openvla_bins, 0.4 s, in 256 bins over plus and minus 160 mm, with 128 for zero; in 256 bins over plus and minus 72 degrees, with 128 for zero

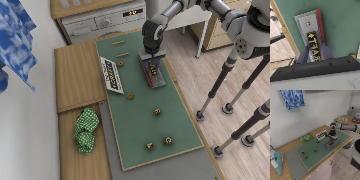R 84 -113 901, 8 53 84, -96 25 -7, 44. Base. Camera 1624, -8 -53 -84

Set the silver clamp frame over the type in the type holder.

128 128 128 128 128 128 124 128 128 128
